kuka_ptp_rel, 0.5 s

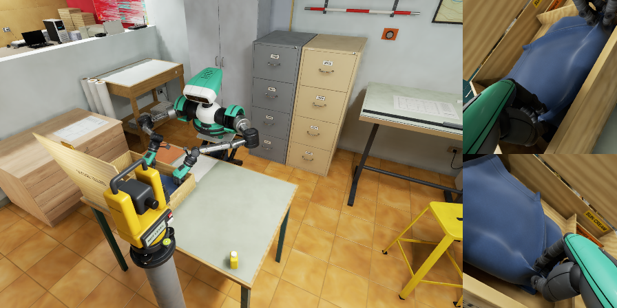R joints 90 41 -72 105 45 -81 62, 616 -111 855, 6 0 -100, 100 -2 6, 1, tips 14 38 123, 21 54 126, 4 54 125, -13 47 122, -27 49 110. L joints 115 48 -101 101 75 -49 30, 619 110 857, 6 0 -100, -86 51 -6, 0, tips 17 -39 124, 24 -55 127, 4 -48 124, -13 -47 122, -28 -49 109. Torso joints 139. Base. Camera 1450 883 1862, -72 -37 -59, -45 89 -1

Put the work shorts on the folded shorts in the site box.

R: PTP_REL {A1 0.10, A2 -0.22, A3 0.13, A4 -0.47, A5 0.21, A6 0.03, A7 -0.30}
R: GRIP(46.5)
R: SET_thumb({thumb_x -1.9, thumb_y -41.0, thumb_z 7.2})
R: SET_index({index_x 1.1, index_y 36.2, index_z 4.0})
R: SET_middle({middle_x 0.1, middle_y 29.4, middle_z 2.2})
R: SET_ring({ring_x 0.0, ring_y 24.4, ring_z -0.4})
R: SET_little({little_x -0.4, little_y 23.2, little_z 0.0})
L: PTP_REL {A1 -0.11, A2 -0.33, A3 0.25, A4 -0.74, A5 0.65, A6 -0.02, A7 -0.92}
L: GRIP(41.4)
L: SET_thumb({thumb_x -1.9, thumb_y 40.6, thumb_z 7.1})
L: SET_index({index_x 0.5, index_y -36.9, index_z 3.2})
L: SET_middle({middle_x 0.2, middle_y -27.1, middle_z 1.9})
L: SET_ring({ring_x 0.1, ring_y -23.3, ring_z 0.2})
L: SET_little({little_x -0.1, little_y -24.0, little_z 0.4})
